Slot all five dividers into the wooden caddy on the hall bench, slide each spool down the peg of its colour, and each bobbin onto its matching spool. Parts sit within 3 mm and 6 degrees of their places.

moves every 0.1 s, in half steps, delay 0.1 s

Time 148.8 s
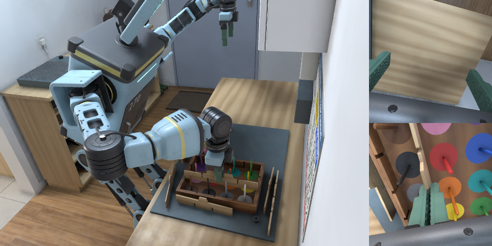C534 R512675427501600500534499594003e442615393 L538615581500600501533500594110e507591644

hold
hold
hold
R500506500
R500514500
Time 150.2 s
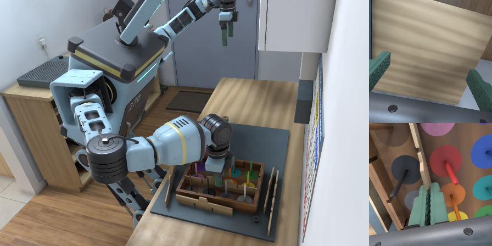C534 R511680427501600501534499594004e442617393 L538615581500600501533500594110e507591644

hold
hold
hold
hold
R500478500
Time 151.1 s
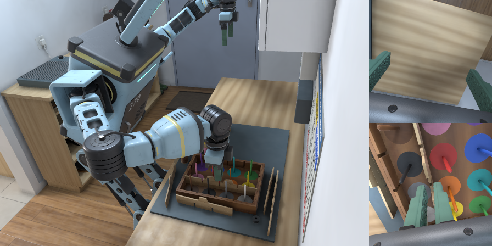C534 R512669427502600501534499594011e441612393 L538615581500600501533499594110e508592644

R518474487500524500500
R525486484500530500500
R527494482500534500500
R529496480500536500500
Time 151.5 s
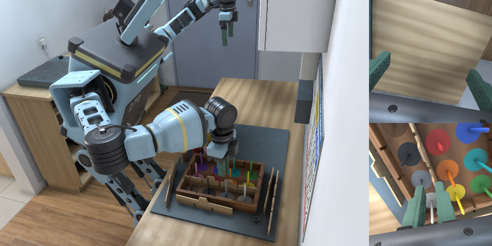C534 R516665424501600500553499585015e444610394 L538615581500600501533499594110e508592644

R529496480500536500500
R527498480500536500500
R527500480500536500500
R529500480500536500500
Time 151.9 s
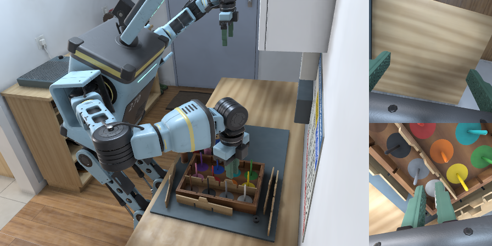C534 R523665419501600500574499567015e448611396 L538615581500600501533499594110e508592644

R529498480500536500500
R527500480500536500500
R529500480498536500500
R529502480498536500500
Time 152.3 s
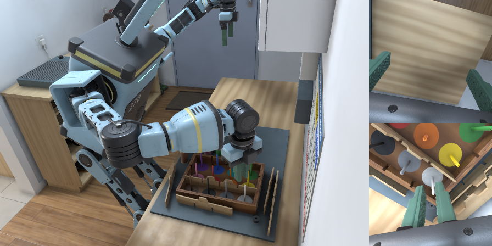C534 R529664415500600500590500544015e453611399 L538615581500600501533499594110e508592644

R529502480500536500500e522494516
R527502480500536500500
R529502480500536498500
R527504480500536498500
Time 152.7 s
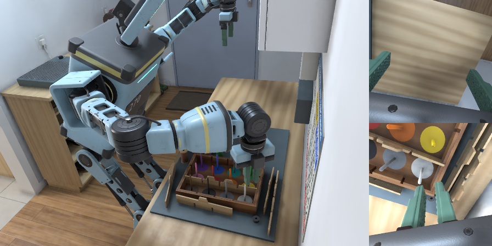C534 R536665411500600500598500518015e458610403 L538615581500600501533499594110e508592644

R527506480500536500500
R529506480500534500500
R529506480500534500500
R527508480498536500500
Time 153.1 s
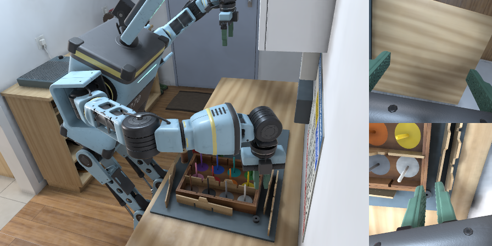C534 R542666407500600500600500491015e464611408 L538615581500600501533499594110e508592644

R527510482498536500500
R525514484500532500500
R523518485500526500500
R513524492500516500500
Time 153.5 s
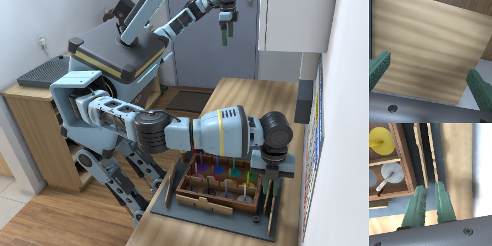C534 R547669403500600500595500468015e471613414 L538615581500600501533499594110e508592644

R505528497
R500520498
hold
hold
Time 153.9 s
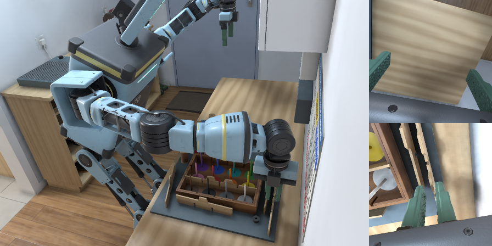C534 R548673403500600500594500465015e472615415 L538615581500600501533499594110e508592644

R504506501
R506514503498500498500
R504522503
R502524500
R500518500
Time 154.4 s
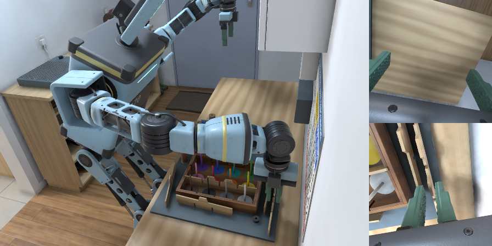C534 R549677403501600499594499465015e472618415 L538615581500600501533500594110e508592644

R500508500
R500504500
hold
hold
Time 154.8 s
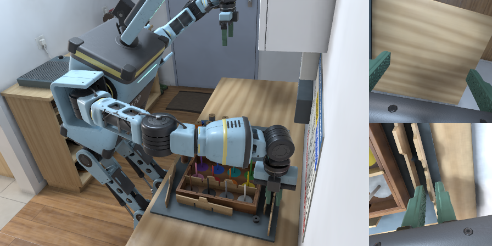C534 R549679403501600499594499465015e472618415 L538615581500600501533500594110e508592644

R500500500500500500485
hold
hold
hold
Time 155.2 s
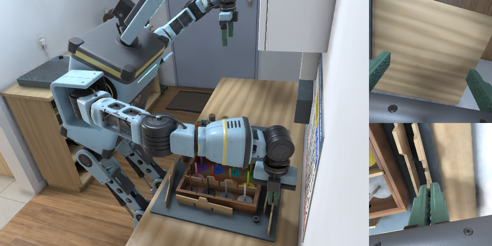C534 R549679403501600499594499465003e472618415 L538615581500600501533500594110e508592644

hold
hold
R500478500
R500454500
R497434504500504500500
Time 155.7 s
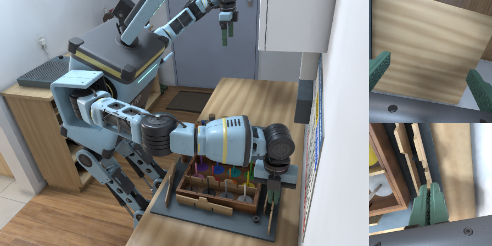C534 R549674403501600499594499465003e472616415 L538615581500600501533499594110e508592644

R491428509500510500500
R481436519500520500500
R473456528502530500500
R469474532502536500500
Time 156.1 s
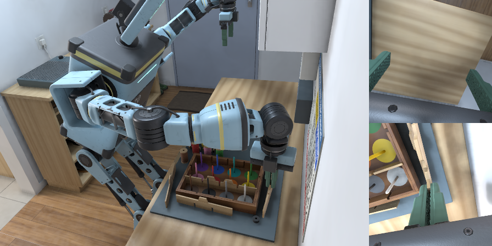C534 R545661407501600499588499452003e467609411 L538615581500600501533500594110e508592644

R468480534500536500500
R468486534500536502500e473482480
R468486534502536500500
R468490534502536500500
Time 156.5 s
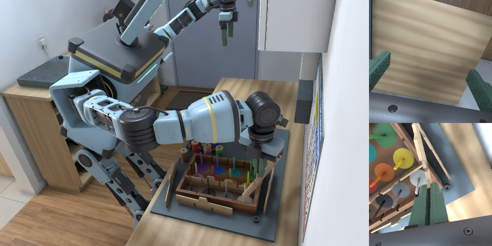C534 R538657414500600499571499430003e461606405 L538615581500600501533500594110e508592644

R469492532502538500500
R469494532500538500500
R468494534500536500500
R468494534502536500500
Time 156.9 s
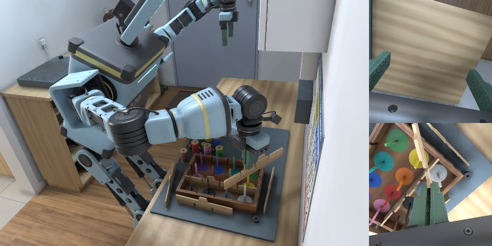C534 R531656421500600499549499413003e456605402 L538615581500600501533500594110e508592644

R468494534502536500500
R469496532500536500500
R471498532500536500500
R470500534500536500500
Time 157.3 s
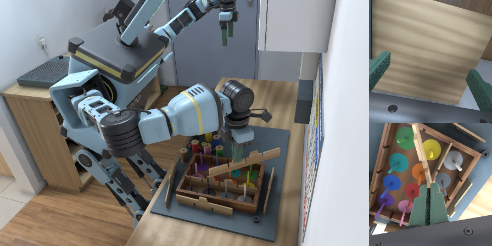C534 R524655428500600499524499403003e452604399 L538615581500600501533500594110e508592644

R468502534502536500500
R468502534502536500500
R469502532500536500500e487490494
R469506532500538500500
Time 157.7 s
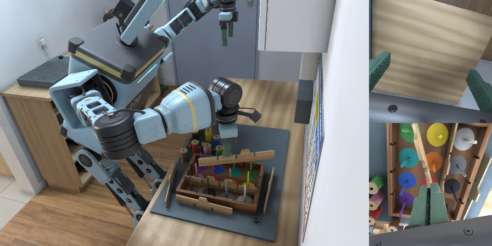C534 R517655435500600500497500400003e449603398 L538615581500600501533500594110e508592644

R469508532502536500500
R471512532502534502500
R473518528500532500500
R481532519500522500500
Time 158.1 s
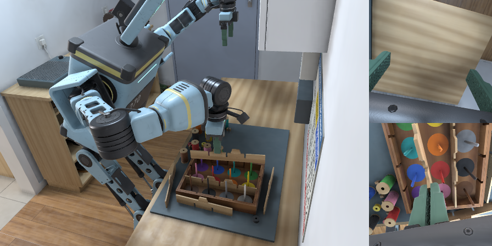C534 R511658442500600500471500404003e448603397 L538615581500600501533500594110e508592644

R491544509500510500500
R497544504500504500500
R500538500
R500522500
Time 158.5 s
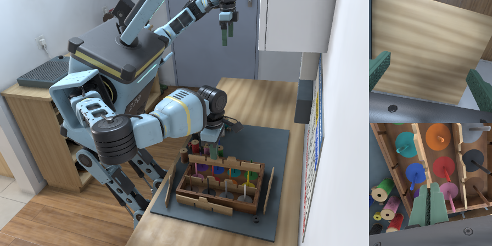C534 R509667443500600500466500406003e448607396 L538615581500600501533499594110e508592644

hold
hold
R502502500502500502500
R502504498504500503500
R502506498
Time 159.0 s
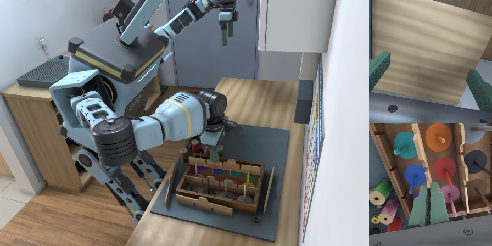C534 R509668443499600501466500406003e448608396 L538615581500600501533500594110e508592644

R502506500
R500508500
R500508500
R500506500
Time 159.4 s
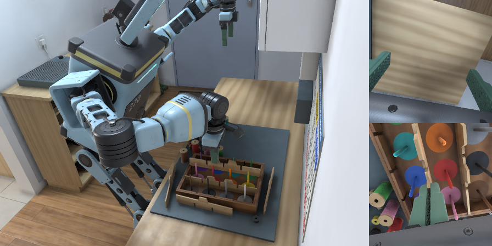C534 R510670443499600501466501406003e448609396 L538615581500600501533500594110e508592644

hold
hold
hold
R500504500
R500508500
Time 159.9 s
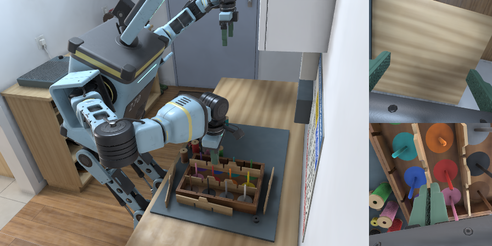C534 R510670443499600501466501406003e448609396 L538615581500600501533500594110e508592644

R500508500
hold
hold
hold
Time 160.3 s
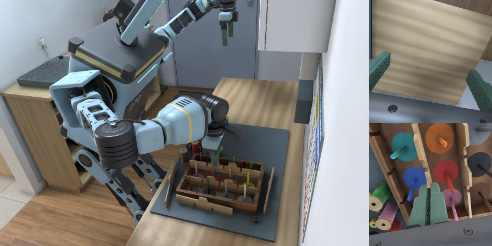C534 R510672443499600501466501406003e448609396 L538615581500600501533499594110e508592644

R500506500
R500514500e500498500
R500518500
R500518500
R500516500
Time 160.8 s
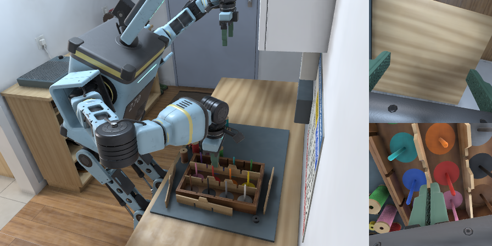C534 R510674443499600501466501406003e449610396 L538615581500600501533500594110e508592644

R500512500
R500506500
hold
hold
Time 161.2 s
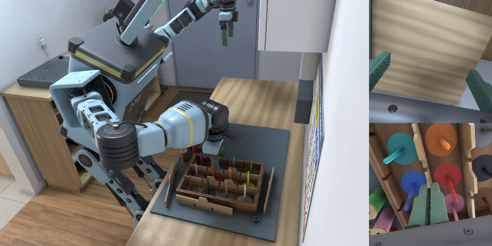C534 R510676443499600501466501406003e449611396 L538615581500600501533500594110e508592644

R500502500500500500515
R500502500500500500508
hold
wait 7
R500478500
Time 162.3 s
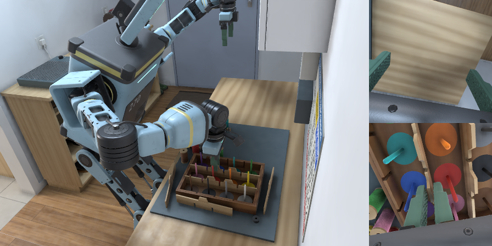C534 R510677443499600501466501406011e449611396 L538615581500600501533500594110e508592644

R502458498500496500504
R513454492500484500500
R525466486500472500500
R533476483500466500500
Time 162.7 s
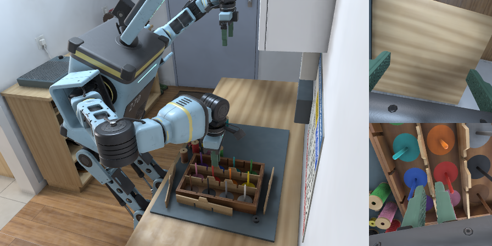C534 R512669442499600501474501403015e449608397 L538615581500600501533500594110e508592644

R535484481500464500500
R533488481500462502500
R534492479498462500500
R535494481498462498500
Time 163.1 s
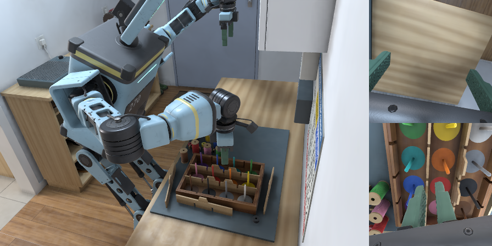C534 R519666438498600501501501400015e453607399 L538615581500600501533499594110e508592644

R535496481500462500500
R533498481500462500500
R533500481500462500500e516496513
R533500481498464500500
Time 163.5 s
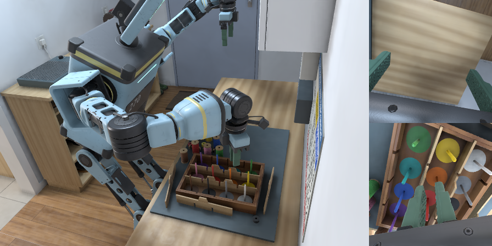C534 R527665434499600501530501405015e457607402 L538615581500600501533499594110e508592644

R535498481498464498500
R535500481500462498500
R536502479500462500500
R533504481500462500500
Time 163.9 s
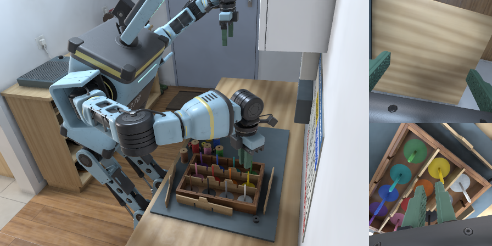C534 R534665429499600500555501417015e462608406 L538615581500600501533499594110e508592644

R533504481500462500500
R535504481500462500500
R535506481498462498500
R533510481498462498500
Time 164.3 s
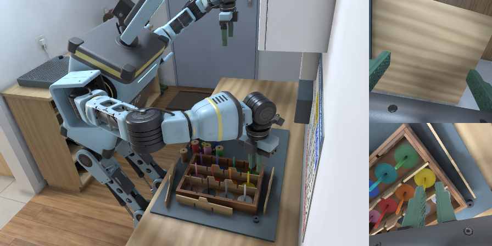C534 R542666425499600500577501436015e467610410 L538615581500600501533499594110e508592644

R533510481500464500500
R531514483500468500500
R526518486500472498500
R516526490500482498500
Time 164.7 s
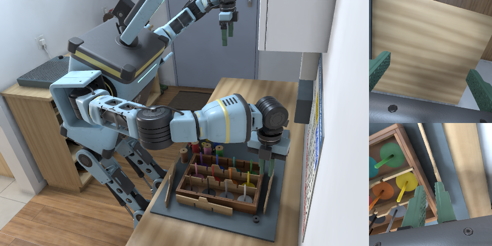C534 R549669422500600500590500457015e472612416 L538615581500600501533499594110e508592644

R507528495500492500500
R500520498
R500508500
hold
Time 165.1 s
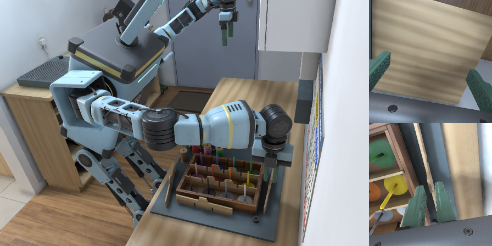C534 R550673421500600500593500463015e473615417 L538615581500600501533499594110e508592644

hold
R500506500
R498516500
R498528500
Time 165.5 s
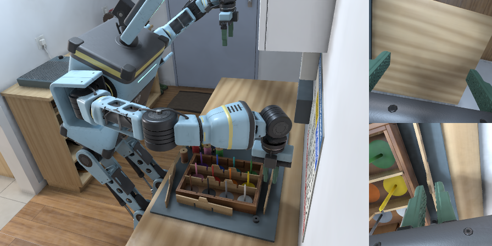C534 R550675421500600500593500463015e473615417 L538615581500600501533500594110e508592644

R500534500
R500530500
R500520500
R500512500
